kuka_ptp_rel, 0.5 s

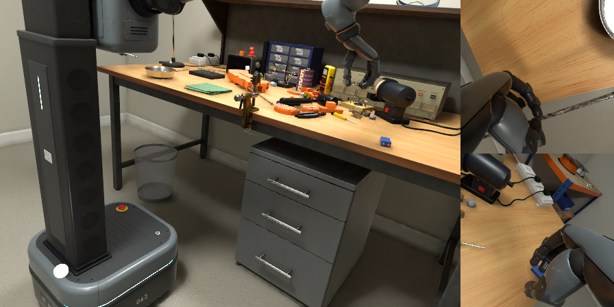R joints 49 116 -67 89 -97 52 -124, 473 -625 910, -1 0 -100, 55 -83 -1, 24, tips 17 27 123, 25 67 124, 6 67 125, -14 67 121. L joints 55 96 -70 97 92 -91 34, 412 524 847, -78 -7 -62, -55 -40 73, 0, tips 17 -37 107, 24 -53 109, 6 -45 64, -14 -43 57. Torso joints 555. Camera -538 -928 1044, 75 55 -38, 62 -78 10

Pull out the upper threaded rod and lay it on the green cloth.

R: PTP_REL {A1 4.98, A2 -11.06, A3 5.19, A4 -0.56, A5 -7.02, A6 7.66, A7 0.60}
R: GRIP(23.5)
L: PTP_REL {A1 3.33, A2 -11.20, A3 3.75, A4 -9.40, A5 -5.71, A6 5.62, A7 -8.31}
L: GRIP(0.1)
SET_torso({t1 1.0})
